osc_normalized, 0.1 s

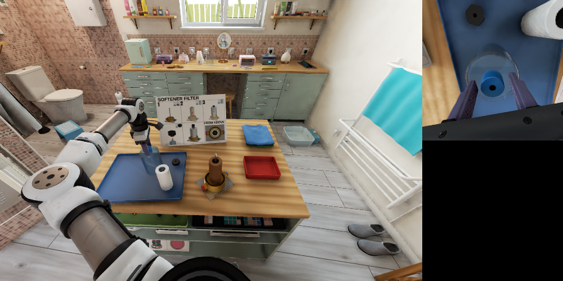R 825 236 155, 0 0 -100, -100 -9 0, 51. Base. Head -6 40. Camera 255 -8 661, 76 -8 -64, -10 -100 0

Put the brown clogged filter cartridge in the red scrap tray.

[-0.001, -0.003, 0.062, 0.000, 0.000, 0.000, -0.01, 0.000, 0.000, 0.000, 0.000, 0.000]
